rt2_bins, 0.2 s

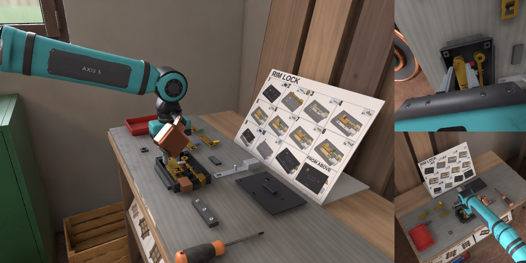R 688 -4 63, 0 0 -100, 100 4 0, 26. Camera 464 -708 478, 37 84 -41, 92 -40 0

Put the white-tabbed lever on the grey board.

0 130 129 132 128 128 128 208
